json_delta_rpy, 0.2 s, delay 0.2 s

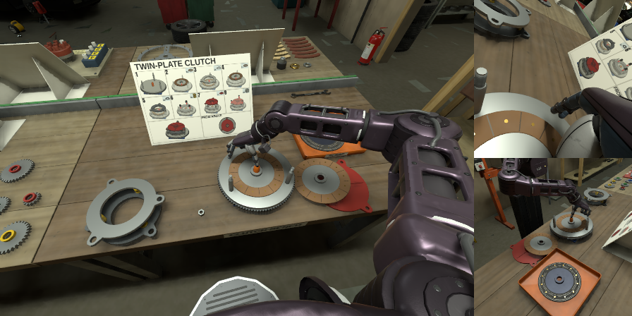R 490 -124 940, -14 0 -99, 64 76 -8, 81, tips 13 -9 103, 20 85 106, 5 89 106, -9 36 47, -18 35 43. Base. Head -13 52. Camera 124 -20 1431, 60 -14 -79, -23 -97 0

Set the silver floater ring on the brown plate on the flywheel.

{"arm": {"position": {"x": 0.4, "y": 0.0, "z": 11.9}, "thumb": {"thumb_x": -0.1, "thumb_y": -1.0, "thumb_z": 0.0}, "index": {"index_x": 0.0, "index_y": 2.4, "index_z": -0.6}, "middle": {"middle_x": 0.1, "middle_y": 1.3, "middle_z": 0.0}, "ring": {"ring_x": 0.1, "ring_y": -1.3, "ring_z": 2.5}, "little": {"little_x": 0.3, "little_y": -1.5, "little_z": 3.2}}}
